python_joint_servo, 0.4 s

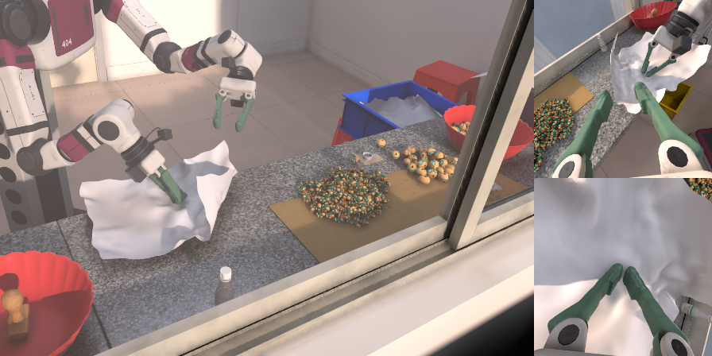R joints 12 17 119 18 -90 -44, 498 -290 770, 62 9 -78, 68 -56 47, 4. L joints 55 -9 68 58 -82 -52, 562 -125 885, 6 -91 -41, -100 -7 0, 36. Torso joints 628. Camera 845 -1125 1433, -15 82 -56, 97 23 8
right.servo_j([0.214, 0.295, 2.073, 0.315, -1.577, -0.775])
right.gripper.move(0.004)
left.servo_j([0.965, -0.157, 1.194, 1.004, -1.427, -0.900])
left.gripper.move(0.036)
torso.move(0.628)

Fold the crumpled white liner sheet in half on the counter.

right.servo_j([0.214, 0.295, 2.066, 0.317, -1.573, -0.775])
right.gripper.move(0.007)
left.servo_j([1.074, -0.210, 0.889, 1.031, -1.280, -1.057])
